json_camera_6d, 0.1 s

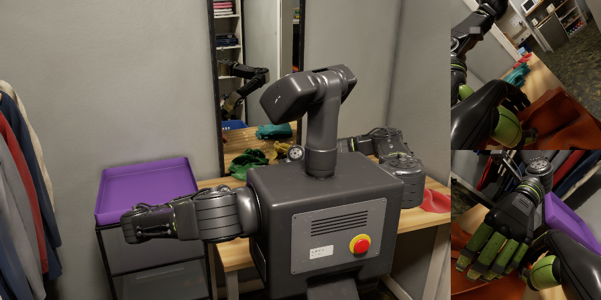R 137 200 1263, -11 92 37, -98 -3 -21, 3, tips 16 40 123, 21 58 126, 4 58 125, -13 52 122, -27 54 109. L 167 258 1202, 45 78 43, -87 50 0, 39, tips 15 -20 124, 21 -74 125, 4 -74 125, -12 -73 122, -28 -75 109. Base. Camera 1580, -6 -92 -40
{"right": {"position": [0.137, 0.200, 1.263], "rotation": [0.179, 0.382, -0.907, -0.978, -0.035, -0.208], "gripper": 0.003, "thumb": [0.016, 0.040, 0.123], "index": [0.021, 0.058, 0.126], "middle": [0.004, 0.058, 0.125], "ring": [-0.013, 0.052, 0.122], "little": [-0.027, 0.054, 0.109]}, "left": {"position": [0.167, 0.258, 1.202], "rotation": [0.218, 0.376, -0.901, -0.866, 0.501, -0.001], "gripper": 0.039, "thumb": [0.015, -0.020, 0.124], "index": [0.021, -0.074, 0.125], "middle": [0.004, -0.074, 0.125], "ring": [-0.012, -0.073, 0.122], "little": [-0.028, -0.075, 0.109]}, "base": [0.000, 0.000, 0.000]}

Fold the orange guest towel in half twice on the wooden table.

{"right": {"position": [0.137, 0.200, 1.263], "rotation": [0.179, 0.382, -0.907, -0.978, -0.034, -0.207], "gripper": 0.000, "thumb": [0.017, 0.051, 0.118], "index": [0.020, 0.047, 0.122], "middle": [0.004, 0.054, 0.123], "ring": [-0.013, 0.052, 0.122], "little": [-0.027, 0.054, 0.109]}, "left": {"position": [0.167, 0.257, 1.202], "rotation": [0.218, 0.376, -0.901, -0.866, 0.501, -0.001], "gripper": 0.030, "thumb": [0.015, -0.025, 0.124], "index": [0.020, -0.072, 0.125], "middle": [0.004, -0.073, 0.125], "ring": [-0.012, -0.069, 0.122], "little": [-0.028, -0.071, 0.109]}, "base": [0.000, 0.000, 0.000]}
